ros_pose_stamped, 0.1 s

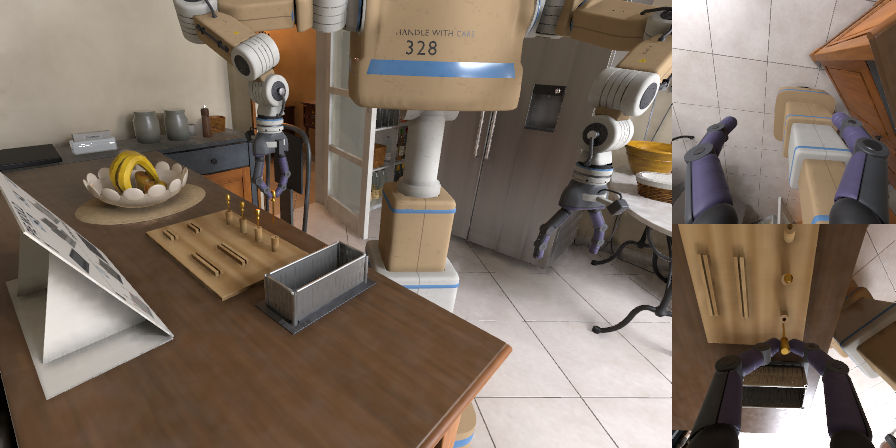R 179 -412 170, 0 0 -100, -68 73 0, 7, tips 0 -11 145, 0 12 146. L 398 203 131, 0 0 -100, 13 -99 0, 113, tips 0 65 146, 0 -65 147. Base. Camera 1036 -315 481, -91 6 -42, 6 100 3
right_pose: {position: {x: 0.1790, y: -0.4122, z: 0.1703}, orientation: {x: 0.366, y: -0.931, z: 0.002, w: 0.001}}
right_gripper: {position: 0.0067}
right_thumb: {thumb_x: 0.0000, thumb_y: -0.0113, thumb_z: 0.1454}
right_index: {index_x: 0.0000, index_y: 0.0120, index_z: 0.1462}
left_pose: {position: {x: 0.3979, y: 0.2028, z: 0.1308}, orientation: {x: -0.998, y: -0.067, z: -0.002, w: 0.001}}
left_gripper: {position: 0.1127}
left_thumb: {thumb_x: 0.0000, thumb_y: 0.0648, thumb_z: 0.1458}
left_index: {index_x: 0.0000, index_y: -0.0645, index_z: 0.1465}
base: {forward: 0.0000, left: 0.0000, turn_left: 0.000}

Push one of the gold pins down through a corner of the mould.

right_pose: {position: {x: 0.2007, y: -0.3903, z: 0.1786}, orientation: {x: 0.366, y: -0.931, z: 0.002, w: 0.001}}
right_gripper: {position: 0.0000}
right_thumb: {thumb_x: 0.0000, thumb_y: 0.0033, thumb_z: 0.1380}
right_index: {index_x: 0.0000, index_y: -0.0110, index_z: 0.1347}
left_pose: {position: {x: 0.3976, y: 0.2028, z: 0.1310}, orientation: {x: -0.998, y: -0.067, z: -0.002, w: 0.000}}
left_gripper: {position: 0.1125}
left_index: {index_x: 0.0000, index_y: -0.0643, index_z: 0.1466}
base: {forward: 0.0000, left: 0.0001, turn_left: 0.000}
